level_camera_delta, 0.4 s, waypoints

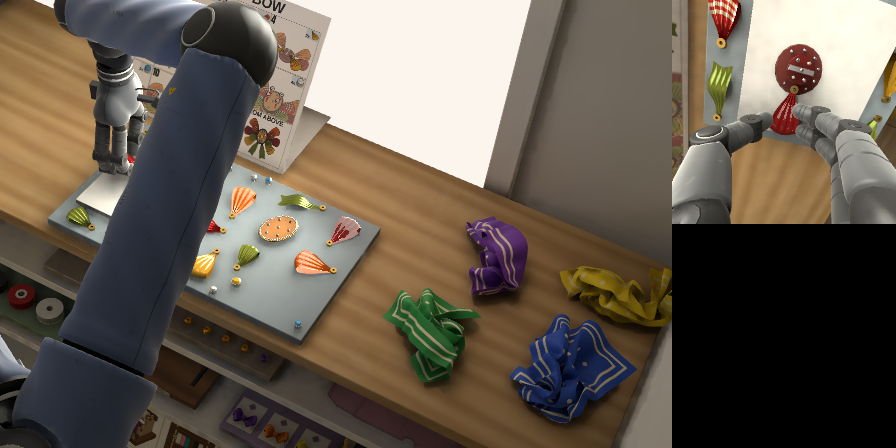R -262 1361 1407, 4 100 -3, -29 -1 -96, 28, tips 0 -26 176, 15 20 177, -15 28 178. Camera 1416, 6 73 68, 100 -8 0

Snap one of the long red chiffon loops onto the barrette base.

R501504500500500500486t500511497i500499500m500486495
